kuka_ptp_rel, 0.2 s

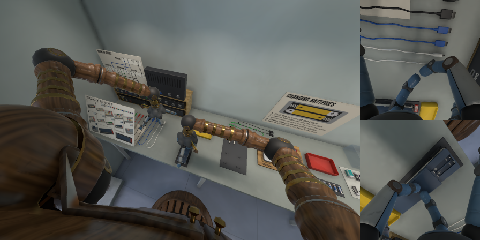R joints 15 59 -97 107 59 -92 3, 476 116 57, 0 0 -100, 0 100 0, 6, tips 0 -13 176, 146 0 158, 0 13 176, -142 0 161. L joints 57 99 -127 108 87 -52 -81, 594 382 79, -1 0 -100, 64 77 -1, 7, tips 0 13 163, 146 0 158, 0 -13 163, -146 0 158. Torso joints 401. Base. Head 20 52. Camera 108 29 839, 58 21 -79, 34 -94 0

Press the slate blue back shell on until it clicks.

R: PTP_REL {A1 -0.06, A2 0.20, A3 -0.43, A4 -0.30, A5 0.08, A6 0.56, A7 0.03}
R: GRIP(18.4)
R: SET_thumb({thumb_x 0.0, thumb_y -2.2, thumb_z 0.8})
R: SET_middle({middle_x 0.0, middle_y 1.6, middle_z 0.9})
R: SET_ring({ring_x -1.5, ring_y 0.0, ring_z -1.3})
L: PTP_REL {A1 -0.02, A2 -0.01, A3 0.01, A4 -0.06, A5 0.06, A6 -0.02, A7 -0.06}
L: GRIP(6.9)
